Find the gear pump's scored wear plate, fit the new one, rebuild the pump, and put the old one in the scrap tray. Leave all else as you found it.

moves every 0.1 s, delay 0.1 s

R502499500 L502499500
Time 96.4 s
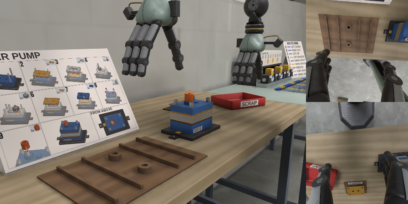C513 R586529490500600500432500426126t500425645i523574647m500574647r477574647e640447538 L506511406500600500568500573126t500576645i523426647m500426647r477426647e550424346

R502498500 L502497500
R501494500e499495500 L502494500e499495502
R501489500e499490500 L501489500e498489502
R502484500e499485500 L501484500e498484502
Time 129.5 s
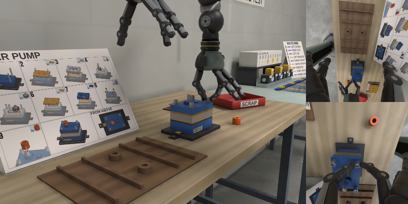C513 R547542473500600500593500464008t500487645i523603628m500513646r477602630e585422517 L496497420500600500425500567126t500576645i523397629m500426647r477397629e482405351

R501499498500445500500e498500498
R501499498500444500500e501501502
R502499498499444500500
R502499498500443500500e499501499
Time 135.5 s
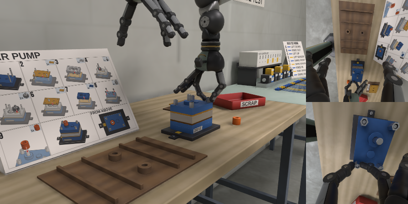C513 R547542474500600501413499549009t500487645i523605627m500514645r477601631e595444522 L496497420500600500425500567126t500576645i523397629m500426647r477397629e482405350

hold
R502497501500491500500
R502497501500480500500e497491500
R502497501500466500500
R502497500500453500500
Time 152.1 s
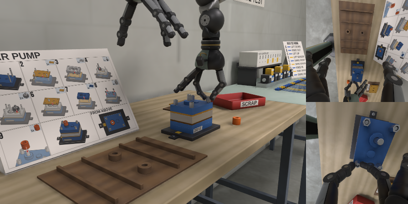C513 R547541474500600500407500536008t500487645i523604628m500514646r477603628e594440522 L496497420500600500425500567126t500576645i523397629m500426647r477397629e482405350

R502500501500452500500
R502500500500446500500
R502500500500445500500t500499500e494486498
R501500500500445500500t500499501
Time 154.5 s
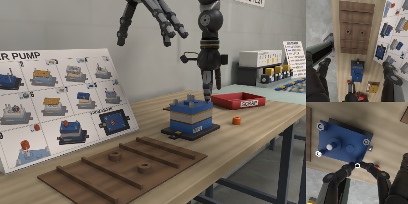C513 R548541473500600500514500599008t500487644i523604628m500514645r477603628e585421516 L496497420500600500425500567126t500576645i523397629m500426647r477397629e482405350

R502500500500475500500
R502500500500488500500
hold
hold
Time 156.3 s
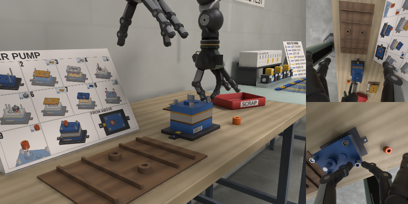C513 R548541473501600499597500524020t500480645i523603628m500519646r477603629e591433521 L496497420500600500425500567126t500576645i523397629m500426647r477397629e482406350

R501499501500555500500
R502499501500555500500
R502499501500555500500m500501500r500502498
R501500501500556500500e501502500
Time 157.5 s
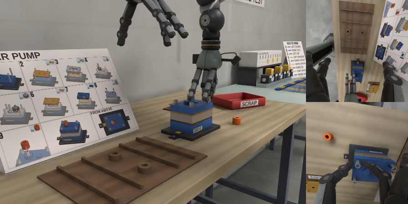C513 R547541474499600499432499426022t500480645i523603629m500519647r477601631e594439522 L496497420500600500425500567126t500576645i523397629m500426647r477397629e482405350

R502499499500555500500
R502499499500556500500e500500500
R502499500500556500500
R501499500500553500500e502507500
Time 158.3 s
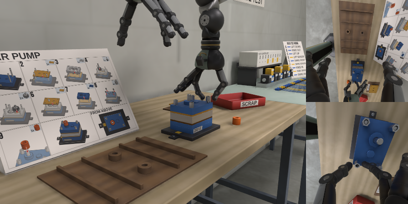C513 R547541474500600500413500549022t500480645i523603629m500519647r477601631e595442522 L496497420500600500425500567126t500576645i523397629m500426647r477397629e482405350

hold
Rt500507500i500501499m500496501r500503497
Rm500490497
hold
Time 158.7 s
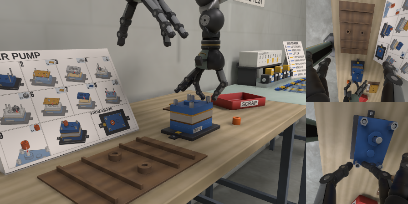C513 R547541474500600500413500549014t500484645i523604628m500516647r477601631e595442522 L496497420500600500425500567126t500576645i523397629m500426647r477397629e482405350

Rm500490496r500503497
Rt500502500m500490496
Rt500503500
Rt500505500
Rt500506500
Rt500506499
Rt500506498
Rt500506497
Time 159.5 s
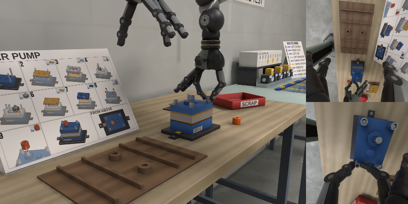C513 R547541474500600500413500549008t500488646i523604628m500514646r477601630e595442522 L496497420500600500425500567126t500576645i523397629m500426647r477397629e482405350

hold
R501500500500499500500
R502499500500492500500
R502499500500482500500
R502499500500466500500e495489499
R502499500501453501500
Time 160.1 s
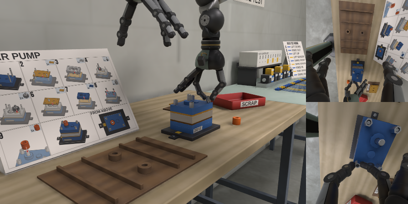C513 R547541474500600500405500531008t500488645i523604628m500514646r477601630e594440522 L496497420500600500425500567126t500576645i523397629m500426647r477397629e482406350

R501499500501448501500
R502499501500448500500
R502499500500447500500e495485499
R502499500500447500500
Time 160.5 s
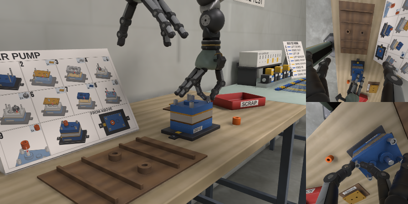C513 R547541474499600500411499454008t500488645i523604628m500514646r477601630e592434521 L496497420500600500425500567126t500576645i523397629m500426647r477397629e482406350

R502499500500447500500
R502499500500447500500e494488496
R502499499500446500500
R501499499500447500500e493485495
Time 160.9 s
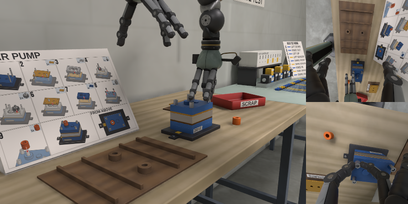C513 R547541473499600500472500404008t500487645i523604628m500514646r477601630e589429520 L496497420500600500425500567126t500576645i523397629m500426647r477397629e482405350

R501499499500447500500
R501499499500447500500
R501499499500446500500e491484492
R501499499500447501500e494490494
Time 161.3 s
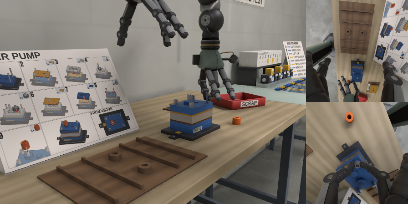C513 R547541473500600499551499414008t500487645i523604628m500513645r477601630e586422517 L496497420500600500425500567126t500576645i523397629m500426647r477397629e482405351

R501498499500447501500t500501499r500503497e499496499
R501498500500446500500e500501500
R502498499500447500500t500502498e500502500
R501499499500448500500t500504498e499502499
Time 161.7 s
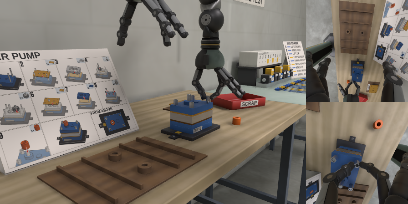C513 R548541473500600499597500477009t500485645i523604628m500512645r477602630e585421517 L496497420500600500425500567126t500576645i523397629m500426647r477397629e482406350

R501499500500446501500t500506497e499498499
R501499500500447501500t500508497e501501501
R501499499500447500500e499501499
R501498499500447500500e498497498
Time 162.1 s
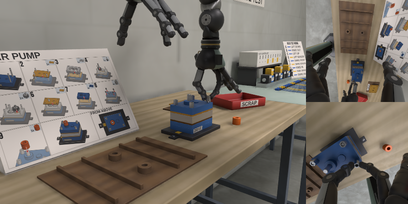C513 R548541473500600499583500555008t500486645i523604628m500512645r477602630e585421517 L496497420500600500425500567126t500576645i523397629m500426647r477397629e482406350

R502498499500447501500e500499500
R502499499500449501500
R502499499500461500500e499501499
R502498499500477500500e503507503
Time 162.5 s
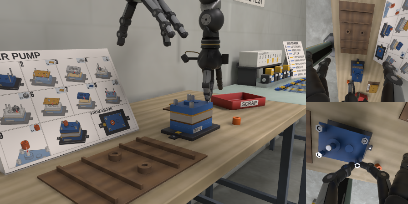C513 R548541473500600500522500598008t500487645i523604628m500513645r477602630e585420516 L496497420500600500425500567126t500576645i523397629m500426647r477397629e482405350

R502495500500489500500
R503491500500496500500
R502490500
R502490500
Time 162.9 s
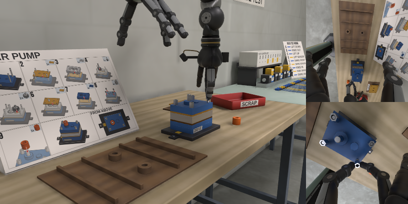C513 R548538473500600500506500600008t500487645i523604628m500513645r477602630e586419517 L496497420500600500425500567126t500576645i523397629m500426647r477397629e482405350

R501492501t500500501r500503497
R500494501
R501496500t500501501
Rt500504500r500503497
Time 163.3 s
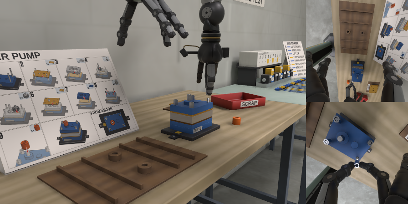C513 R548535474500600500506500600009t500484646i523604628m500511645r477602630e586417517 L496497420500600500425500567126t500576645i523397629m500426647r477397629e482405351

R501499500t500507498
R501499500t500510496r500503497
hold
hold
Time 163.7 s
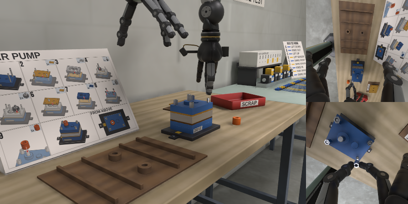C513 R548535473500600500506500600008t500485646i523604628m500512645r477603629e586417517 L496497420500600500425500567126t500576645i523397629m500426647r477397629e482405351

hold
Rt500502499r500503497
R502499500t500502498
Rt500503497r500503497
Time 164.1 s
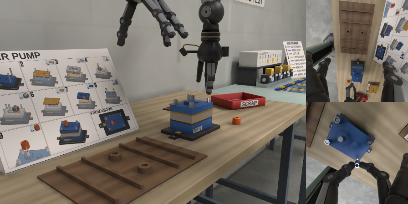C513 R548535473500600500506500600009t500486646i523604628m500512645r477604628e586417517 L496497420500600500425500567126t500576645i523397629m500426647r477397629e482405351

Rt500505496
R502500500t500508496
Rt500510497
hold
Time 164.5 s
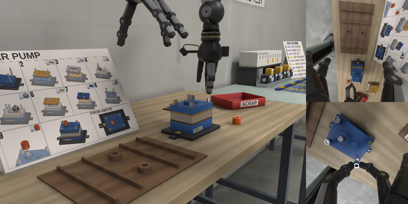C513 R548535473500600500506500600008t500485644i523604628m500512645r477605627e586417517 L496497420500600500425500567126t500576645i523397629m500426647r477397629e482405351

R502496501500502500500
R502491501500504500500
R503490501500508500500
R505495501500514500500
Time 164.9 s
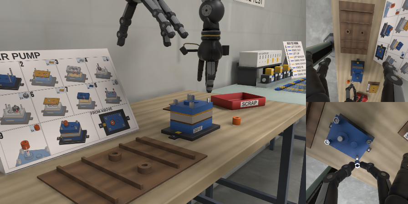C513 R548533474501600500511500599008t500487644i523604628m500513645r477605627e587416518 L496497420500600500425500567126t500576645i523397629m500426647r477397629e482405351

R506498503500521501500
R508499505500528500500
R510500506500534500500
R511500506500540500500
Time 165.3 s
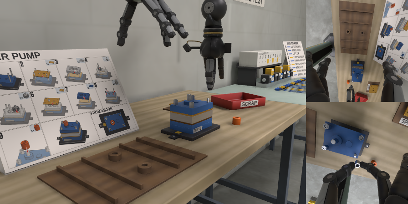C513 R551532475501600500546500589008t500487644i523604628m500513645r477605627e591419522 L496497420500600500425500567126t500576645i523397629m500426647r477397629e482405351

R512499507500543500500
R513499506500545500500
R514500506500546500500e513507509 Le500500502
R513500506500546500500
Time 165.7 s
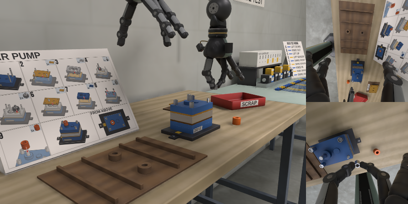C513 R556532477500600499591500542008t500487644i523604628m500513645r477605627e598423526 L496497420500600500425500567126t500576645i523397629m500426647r477397629e482405350

R513500506500545500500
R513499506500544500500
R511499506500540500500
R510499506500534500500
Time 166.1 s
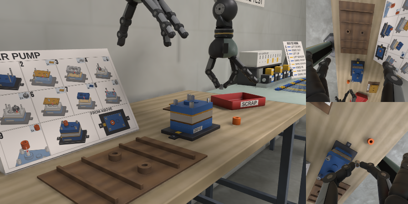C513 R560532480500600499597500476008t500487644i523604628m500513645r477605627e604427530 L496497420500600500425500567126t500576645i523397629m500426647r477397629e482405350

R509503505500529500500e508503504
R506508503500524500500e505508502
R505515502500518500500e504514501
R504523501500510500500e500515499
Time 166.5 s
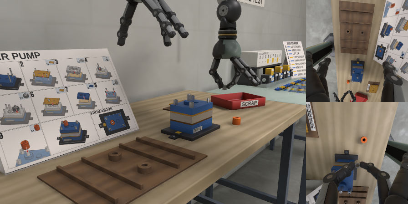C513 R563535482500600499579500439008t500487644i523604628m500513645r477605627e607430531 L496497420500600500425500567126t500576645i523397629m500426647r477397629e482405351

R502530500500505500500e497518497
R500533499
R500533499
R501529499
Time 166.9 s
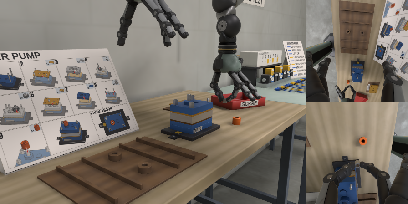C513 R563549482500600499574499433008t500487644i523604628m500513645r477605627e606439529 L496497420500600500425500567126t500576645i523397629m500426647r477397629e482405351

R502523500
R502517500
R502512500
R501508500
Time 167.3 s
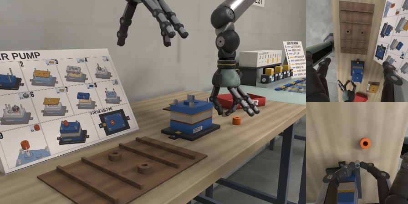C513 R563558482500600499574499433008t500487644i523604628m500513645r477605627e605445528 L496497420500600500425500567126t500576645i523397629m500426647r477397629e482405350

R500504500
R501502500
R501501500
hold
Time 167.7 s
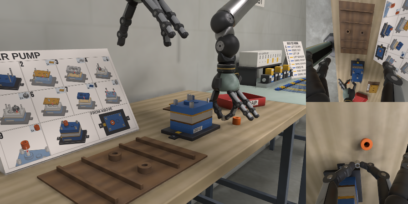C513 R563561482500600499575500433008t500487644i523604628m500513645r477605627e605446527 L496497420500600500425500567126t500576645i523397629m500426647r477397629e482405351

hold
hold
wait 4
R501503500
R501506500
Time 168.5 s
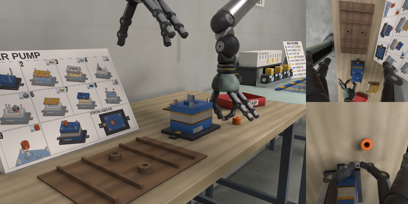C513 R563561482500600499575500433008t500487644i523604628m500513645r477605627e605446527 L496497420500600500425500567126t500576645i523397629m500426647r477397629e482405351

R501507499
R501506499
R502504499
R502502499
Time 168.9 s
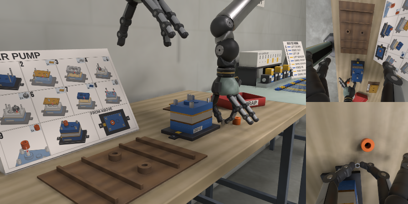C513 R563564482500600499575500433008t500487644i523604628m500513645r477605627e605448527 L496497420500600500425500567126t500576645i523397629m500426647r477397629e482405351

R501502500
hold
R502500500
hold
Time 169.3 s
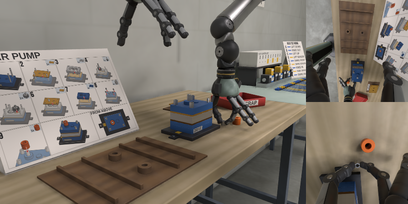C513 R563565482500600499575500433008t500487644i523604628m500513645r477605627e605449526 L496497420500600500425500567126t500576645i523397629m500426647r477397629e482405351

hold
hold
Rt500500501m500495498r500501499
Rt500501500m500499500r500501500
Rt500500499m500501500
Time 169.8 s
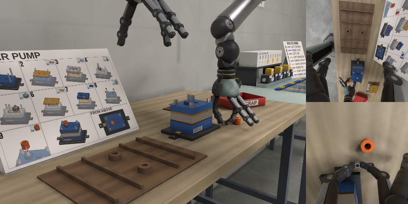C513 R563565482500600499575500433009t500486645i523604628m500513645r477605627e605449526 L496497420500600500425500567126t500576645i523397629m500426647r477397629e482405351

Rt500500499
Rt500499499m500501499
Rm500501500
Rt500494500m500505500r500500501
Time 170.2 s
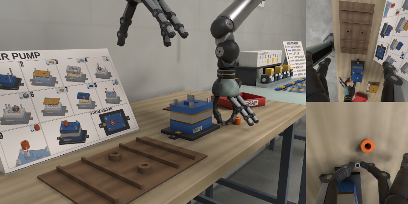C513 R563565482500600499575500433012t500485645i523604628m500515645r477605626e605449526 L496497420500600500425500567126t500576645i523397629m500426647r477397629e482405351

Rt500490500i500499501m500509501r500498502
Rt500487501m500512501
Rt500486501m500513501r500498502
Rt500500501m500500501
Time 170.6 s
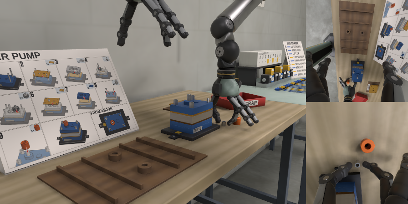C513 R563565482500600499575500433032t500475645i523603628m500525646r477603628e605449526 L496497420500600500425500567126t500576645i523397629m500426647r477397629e482405351

Rt500508499i500498502m500490499r500498502
Rt500502500i500499500m500499500r500499501
Rt500502500m500499500
Rt500501500i500501499m500499500
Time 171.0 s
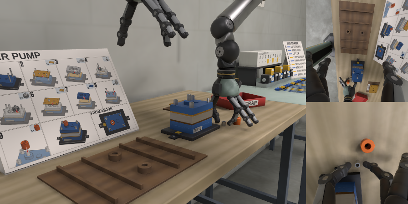C513 R563565482500600499575500433029t500477645i523601630m500523646r477602629e605449526 L496497420500600500425500567126t500576645i523397629m500426647r477397629e482405351

Rt500505498i500501500m500492498r500499501
Rt500502500i500501500m500499500r500501500
Rt500501500m500500501
Rt500499501m500501501
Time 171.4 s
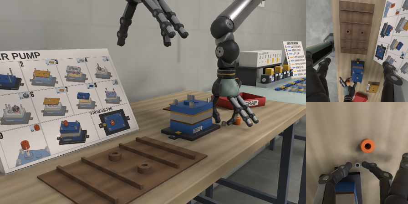C513 R563565482500600499575500433023t500479645i523603629m500520646r477603629e605449526 L496497420500600500425500567126t500576645i523397629m500426647r477397629e482405351

Rt500499500
Rm500499500
hold
R501497500
R501490500
R501482501
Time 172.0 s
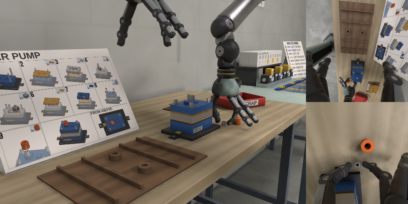C513 R563564482500600499575500433024t500478645i523603629m500520647r477602630e605448526 L496497420500600500425500567126t500576645i523397629m500426647r477397629e482405351

R501473501
R501465500e501478506
R503458499e502473507
R503456499500501500500e503473506
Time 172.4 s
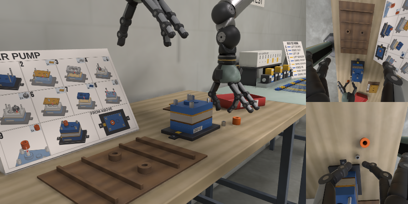C513 R563548482499600499575500433024t500478645i523603629m500520647r477602630e607438530 L496497420500600500425500567126t500576645i523397629m500426647r477397629e482405351

R501461500500503500500e502476504
R498467501500507499500
R494473500500515499500
R491481499500522500500
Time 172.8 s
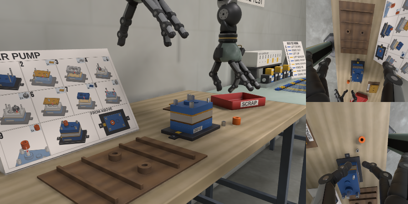C513 R562533482499600499565500424024t500478645i523603629m500520647r477602630e607429531 L496497420500600500425500567126t500576645i523397629m500426647r477397629e482405350

R491490499500527500500
R490496500500531500500
R488499500500537500500e492503496
R487499500500542500500e488495494
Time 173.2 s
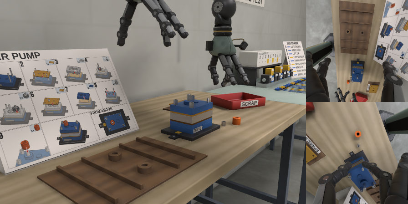C513 R557531482499600500523500403024t500478645i523603629m500520647r477602630e605430530 L496497420500600500425500567126t500576645i523397629m500426647r477397629e482405350

R486499500500543500500e488495494
R486499501500544500500e491502495
R485499500500544500500e491503495
R486498500500544500500e488495493
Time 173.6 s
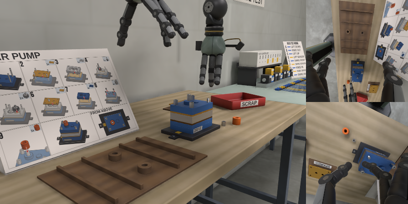C513 R549531483499600500457500410024t500478645i523603629m500520647r477602630e600429527 L496497420500600500425500567126t500576645i523397629m500426647r477397629e482405350

R486499500500544500500e489498493 Le499502502
R486499500500544500500e491506494
R487500499500544500500e491502494
R486499500500543501500e489496493
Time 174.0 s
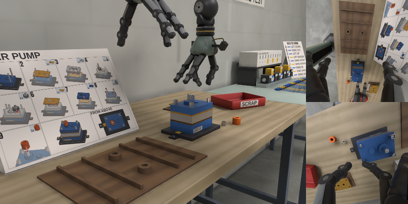C513 R543531483500600500410500457024t500478645i523603629m500520647r477602630e595429525 L496497420500600500425500567126t500576645i523397629m500426647r477397629e482406350

R487499500500539501500e490502493
R490499500500533500500e492506494
R493500500500527500500
R496502500500520501500
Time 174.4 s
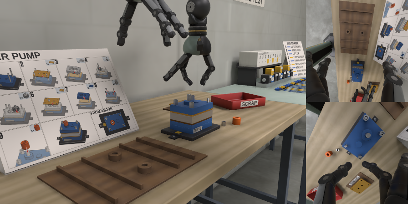C513 R538531483500600500400500507024t500478645i523603629m500520647r477602630e592430522 L496497420500600500425500567126t500576645i523397629m500426647r477397629e482406350

R497501500500513501500
R500502500500507500500
R502504500
R502505500
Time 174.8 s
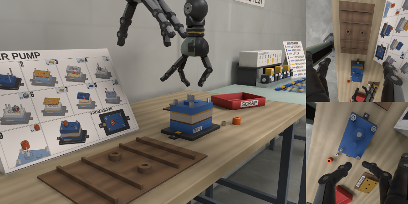C513 R537532484500600500402500520024t500478645i523603629m500520647r477602630e592432522 L496497420500600500425500567126t500576645i523397629m500426647r477397629e482406350

R502504500
hold
R501500500
hold
hold
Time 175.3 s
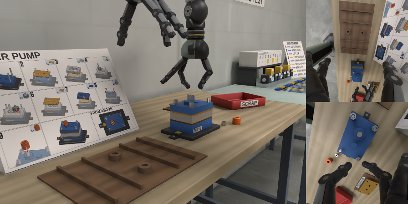C513 R536533484500600500402500520024t500478645i523603629m500520647r477602630e592433522 L496497420500600500425500567126t500576645i523397629m500426647r477397629e482406350

R501506500
R501513500500499500500
R501515500
R501512500500499501500
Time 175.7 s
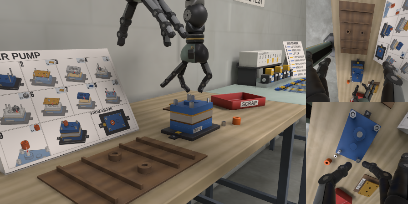C513 R536538484500600500402500519024t500478645i523603629m500520647r477602630e591436521 L496497420500600500425500567126t500576645i523397629m500426647r477397629e482406350

R501508500
R501505500
R501504500
R501503500
